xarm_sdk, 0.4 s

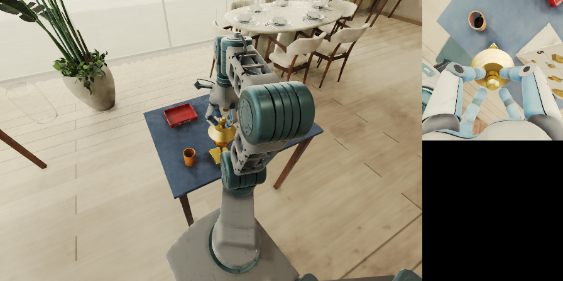R 404 -194 268, 0 0 -100, -4 -100 0, 44, tips 0 -32 157, 32 0 157, 0 31 157, -31 0 157. Base. Camera 5 121 743, 54 -35 -77, -55 -84 0
arm.set_servo_cartesian([404.0, -194.1, 268.3, 180.0, 0.1, -2.5])
arm.set_gripper_position(234)
arm.move_thumb(0.0, -31.7, 156.9)
arm.move_index(31.8, 0.0, 157.2)
arm.move_middle(0.0, 31.4, 157.5)
arm.move_ring(-31.0, 0.0, 157.3)
base.move(0.0, 0.0, 0.0)

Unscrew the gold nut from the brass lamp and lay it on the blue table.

arm.set_servo_cartesian([403.6, -194.7, 269.2, 180.1, 0.1, -41.5])
arm.set_gripper_position(236)
arm.move_index(31.9, 0.0, 157.2)
arm.move_middle(0.0, 32.1, 157.5)
arm.move_ring(-32.2, 0.0, 156.5)
